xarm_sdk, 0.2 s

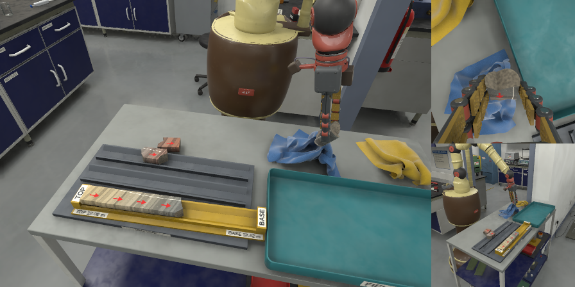R 536 222 162, 8 24 -97, 95 -31 0, 46. Base. Camera 1110 5 583, -74 -9 -67, -15 99 3
arm.set_servo_cartesian([536.1, 221.8, 162.0, -179.9, -14.7, 71.6])
arm.set_gripper_position(299)
base.move(0.0, 0.0, 0.0)

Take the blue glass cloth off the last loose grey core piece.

arm.set_servo_cartesian([552.4, 225.5, 151.2, -179.9, -27.2, 80.6])
arm.set_gripper_position(239)
